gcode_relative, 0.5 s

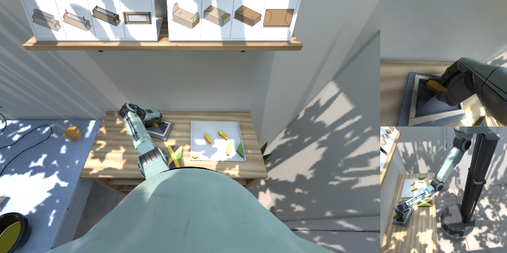R 696 242 62, 0 0 -100, 68 -73 0, 18, tips 19 37 149, 30 74 150, 9 73 150, -13 50 71. Base. Head 0 56. Camera 101 0 891, 56 0 -83, 0 -100 0

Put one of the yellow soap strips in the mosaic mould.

G91 G1 X10.7 Y8.5 Z-0.8 A0.0 B0.0 C0.0 S3.0
